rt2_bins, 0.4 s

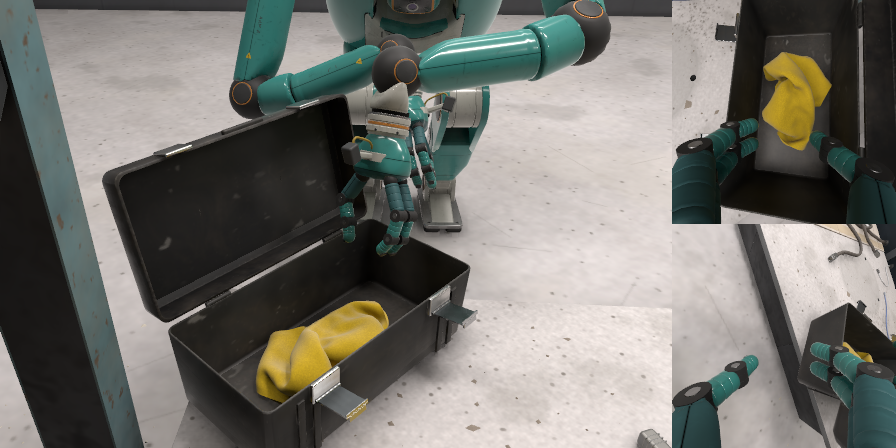R 458 28 332, 58 27 -77, 81 -25 52, 57, tips 0 -37 145, 12 37 146, -12 37 147. L 699 -67 358, 40 -14 -90, -62 -77 -16, 56, tips 0 37 145, 12 -36 147, -12 -36 147. Camera 1457 -48 846, -85 -7 -52, -8 100 -1

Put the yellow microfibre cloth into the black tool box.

0 128 128 128 128 128 128 141 128 128 128 128 128 128 128 128 128 94 144 186 128 128 128 144 128 128 128 128 128 128 128 128 128
